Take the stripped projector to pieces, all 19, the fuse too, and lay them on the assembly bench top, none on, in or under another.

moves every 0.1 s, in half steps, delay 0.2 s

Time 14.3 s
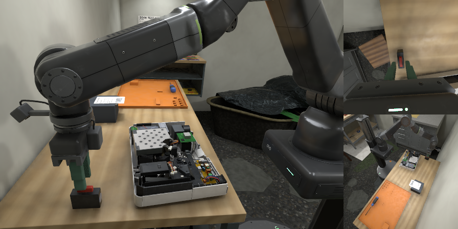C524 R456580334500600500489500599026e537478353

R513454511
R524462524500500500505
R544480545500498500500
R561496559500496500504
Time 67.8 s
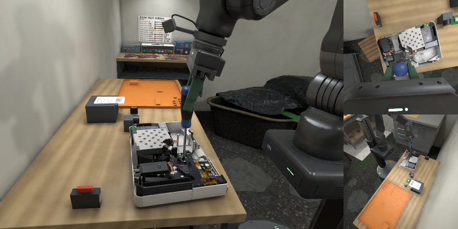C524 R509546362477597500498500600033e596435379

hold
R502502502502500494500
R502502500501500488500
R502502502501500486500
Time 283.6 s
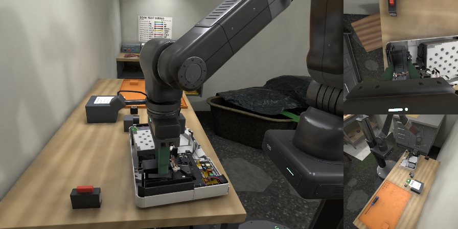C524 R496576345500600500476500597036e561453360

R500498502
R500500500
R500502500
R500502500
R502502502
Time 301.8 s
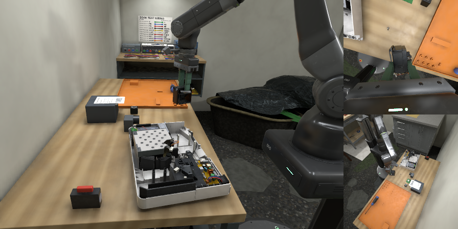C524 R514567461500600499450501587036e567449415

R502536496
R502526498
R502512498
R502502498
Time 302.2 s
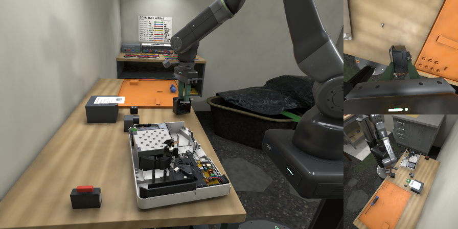C524 R514579462500600499450500587036e562453419

hold
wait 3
R502496496
hold
hold
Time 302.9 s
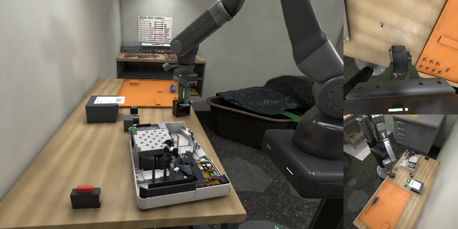C524 R514581462500600499450500587036e560454419

R504498498
hold
R502498498
R502500498
R502502496
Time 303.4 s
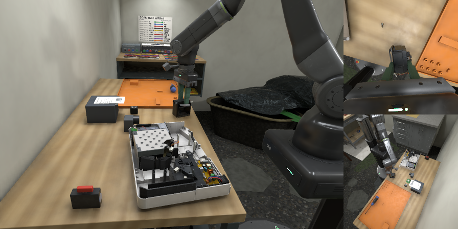C524 R514581462500600499450500587036e561454419

R502502496
R504502498
R504502498
hold
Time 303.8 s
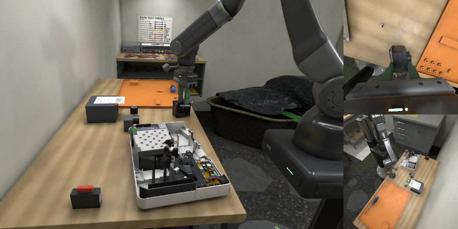C524 R514581462500600499450500587036e560454419

hold
R502500498500500500520
hold
hold
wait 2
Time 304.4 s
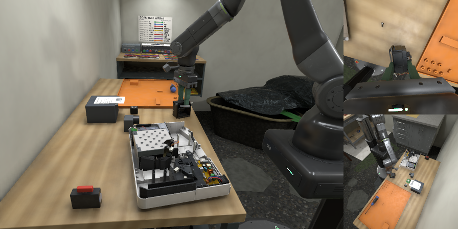C524 R514582462500600500450500587036e560454419

hold
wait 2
R500484500500500500506
R498470500502500500515
R500464500
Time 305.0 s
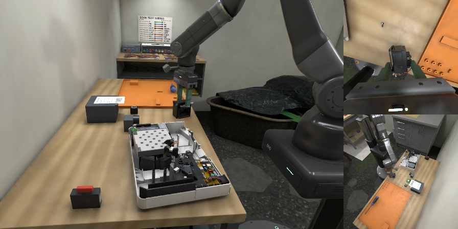C524 R515582462500600500450500587056e560454419

R502466498500498500516
R502476498502486496500
R502486498505474492508
R500492498509468489500
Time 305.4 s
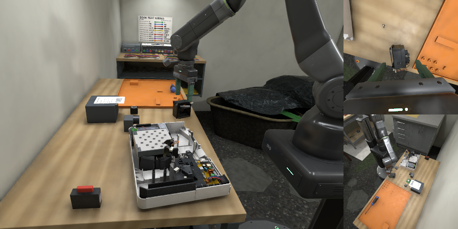C524 R514575462500600500449500586086e563452417

R502494498509468489505
R504496498509468491500
R502496498509466491505
R500496496511466491500
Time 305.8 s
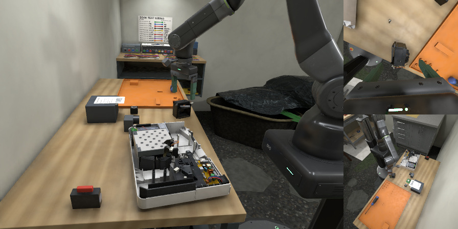C524 R514573462507600506432500573099e562452415

R500498498513468491504
R500498498513468493500
R502498498511468493500
R502498498514468495500
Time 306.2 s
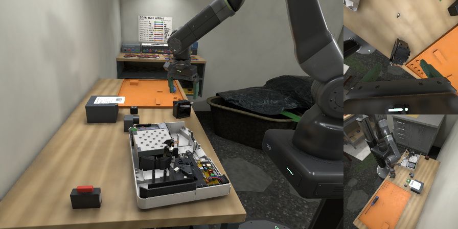C524 R514573462511598517416500554108e561452412

R502498500516468495500
R502498498516468495500
R500498498514468497500
R500498498514468499500
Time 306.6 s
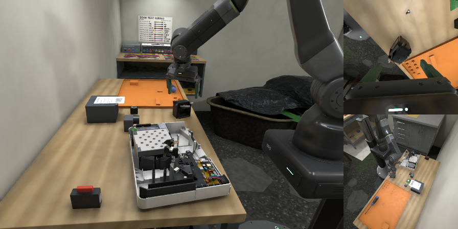C524 R514573462510595529405500531108e561451409

R502498500516468499500
R502498498516468499500
R500500498516468501500
R500500498514468503500
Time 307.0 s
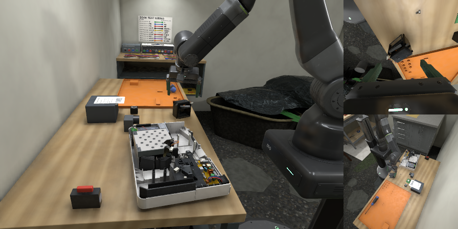C524 R513573462503591541400500507108e562450407

R500498498514468503500
R500498498516468503500
R500500500518470505500
R500500500519470507500
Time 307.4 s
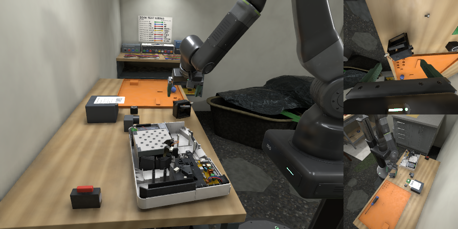C524 R513573462492586550401500485108e564448407

R502500498519472509500
R502500498523476510500
R502502500527482514500
R500504502529488516500
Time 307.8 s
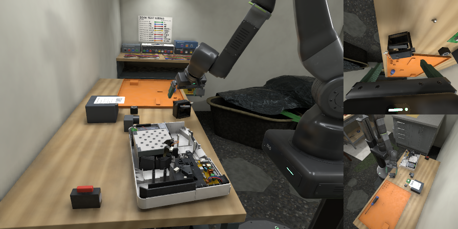C524 R513573461475577559408500461108e567448412

R498508502531492516500
R496510500531494518500
R498514498532494520500
R500516500531496518500
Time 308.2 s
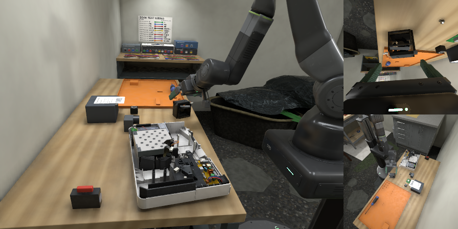C524 R513574462462560571412501452108e562453419

R504518500529498516500
R504520500525500516500
R502522500521500512500
R500524500517500509500
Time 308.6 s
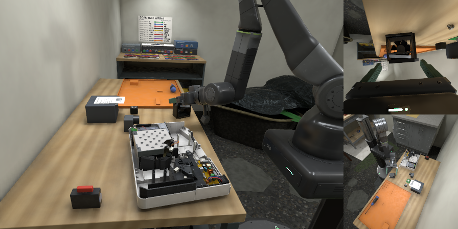C524 R513578462454539579414500450108e548466426

R500524500515500509500
R500516500
hold
hold
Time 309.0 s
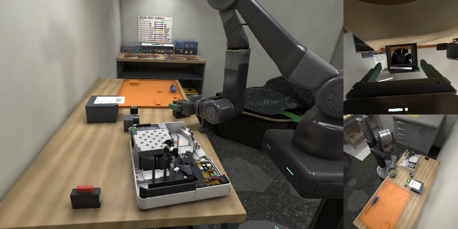C524 R513583462451524584414500450108e537481430

R502504498
R498510496
R496508494
R498504494
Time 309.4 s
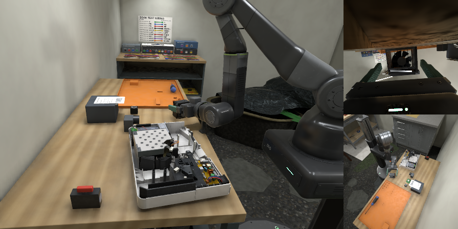C524 R512585462450521584414500449108e536483431

hold
hold
R502498498500500500460
R502498498500500500460
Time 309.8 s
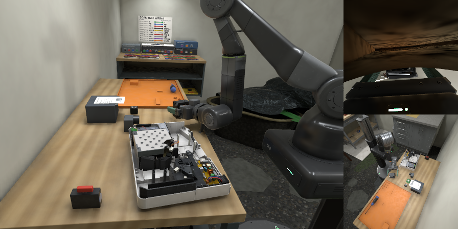C524 R511586461451521584414500449108e534485430

R502498498500500500460
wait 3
R502498500500500500460
R502498500502500500460
R502498500502500500460
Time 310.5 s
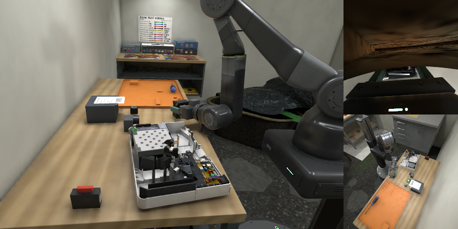C524 R511586461451521584414500449069e534485430

R502500498500500500460
hold
hold
hold
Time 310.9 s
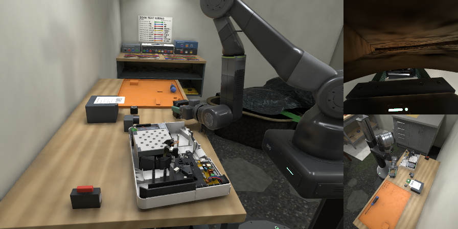C524 R511586461451521584414500449068e534485430

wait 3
R502496498496502498500
R502492496492502497500
R500488496488502495500
R498486496485504493500
R494488494481506491500
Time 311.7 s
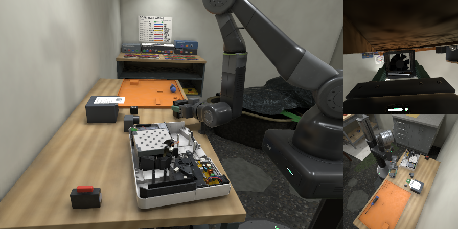C524 R511586461452524584413500450068e536482428

R489492493479508488500
R485494491477512488500
R481494487475516488500
R477494486475518490500
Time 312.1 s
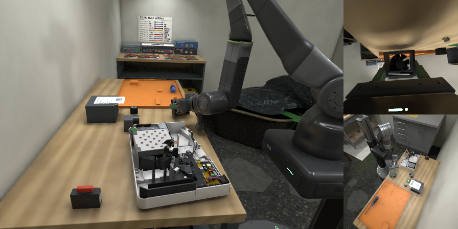C524 R510584460458538582411500454068e542471423

R473496484473518490500
R473496484473520492500
R473494486475522492500
R473494486475524494500
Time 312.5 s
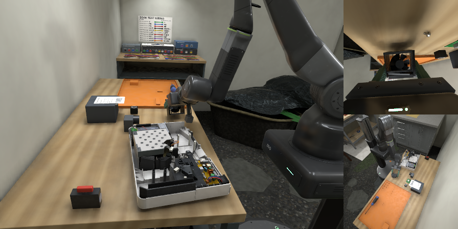C524 R503584457474559576405500468068e546463412

R469496486473524494500
R469498486474524496500
R469500484474526498500
R471502486472524498500
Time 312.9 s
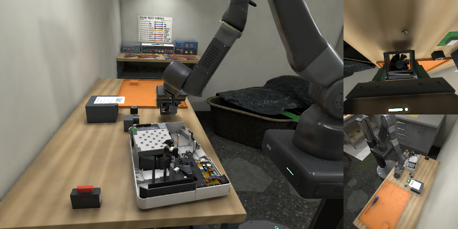C524 R496583455490575566401500485068e546461404

R471504488472524498500
R475504490472524500500
R477504490472522502500
R481504493472520502500
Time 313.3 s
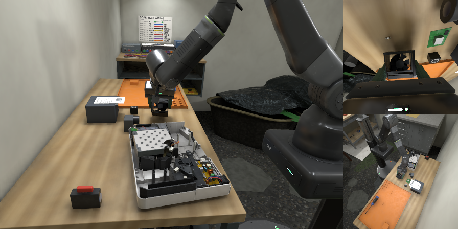C524 R489584452501587549400500503068e544463401

R484506495474518504500
R484506497474516504500
R488506497472512506500
R492504499472510506500
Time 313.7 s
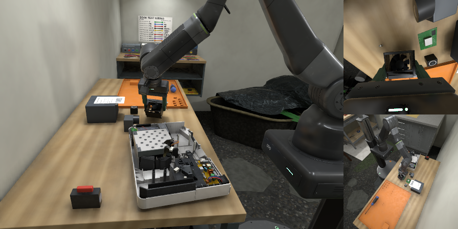C524 R484586450505595530402500518068e542465404

R496500500474508506500
R500498502474504506500
R502498504473502508500
R502498506473502508500
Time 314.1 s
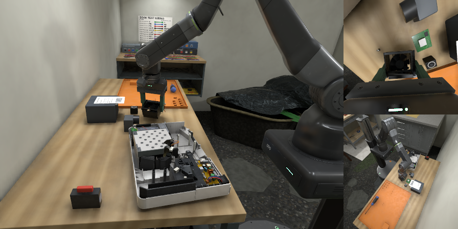C524 R482587450503599510403500525068e541467410

R504498506474500506500
R504498504475500508500
R504498504473500508500
R502498504473500508500
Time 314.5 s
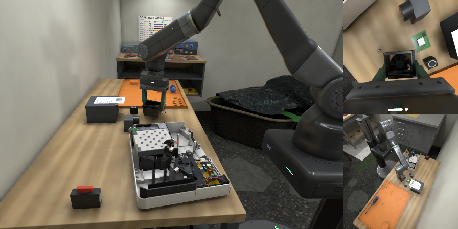C524 R483587452497599490403500525068e543468417

R502500504475500508500
R504498504474500506500
R504496504474500506500
R504496504474500506500
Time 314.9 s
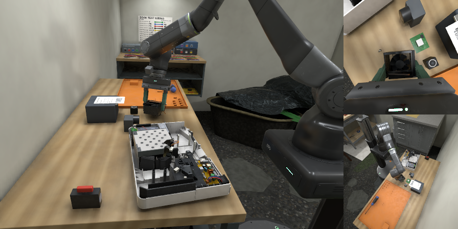C524 R483587453492595470403499525068e544471425

R504496502476500506500
R502496502479500508500
R504498502479500508500
R504498502478500506500
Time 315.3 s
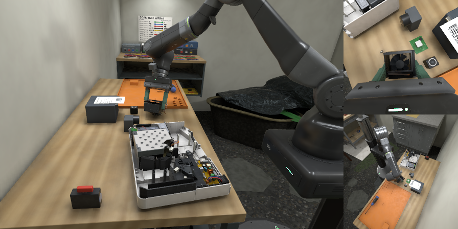C524 R483587454488587453403500525068e544475432

R504498502476500506500
R504500502476500506500
R504500502478500506500
R502498502480500506500
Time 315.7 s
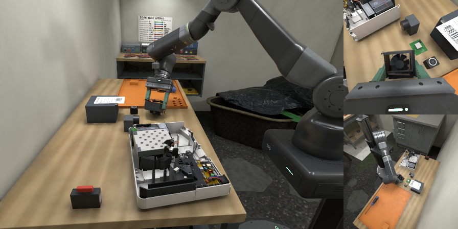C524 R484587455484577439403500525068e544479439

R502496502482500505500
R502498502482500505500
R502500504482500505500
R502500502482500505500
